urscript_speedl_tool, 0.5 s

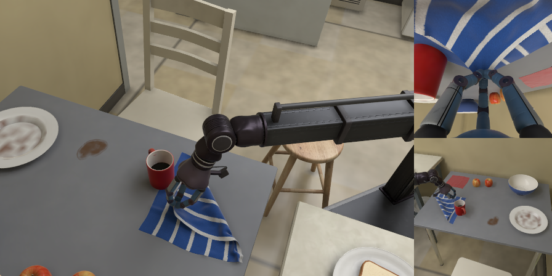R -38 830 532, -39 90 -18, -10 -23 -97, 0, tips 0 -4 148, 4 6 149, -9 6 147. Camera 897, 4 73 68, 100 -5 0

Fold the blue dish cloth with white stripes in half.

speedl(in_tool([0.040, -0.025, -0.158, -0.36, -0.57, 0.01]), a=5)
rq_move(214)
set_thumb([0.000, -0.001, -0.002])
set_index([0.000, 0.000, 0.000])
set_middle([0.000, -0.001, -0.002])
